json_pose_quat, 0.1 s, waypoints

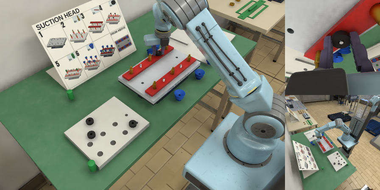R 564 -126 104, 1 1 -100, 58 82 1, 27. Base. Camera 31 583 769, 46 -50 -73, -74 -67 0
{"arm": {"position": [0.564, -0.126, 0.104], "rotation": [0.002, 0.302, 0.953, 0.005], "gripper": 0.027}, "base": [0.000, 0.000, 0.000]}

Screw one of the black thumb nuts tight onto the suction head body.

{"arm": {"position": [0.563, -0.127, 0.103], "rotation": [0.002, 0.310, 0.951, 0.005], "gripper": 0.041}}
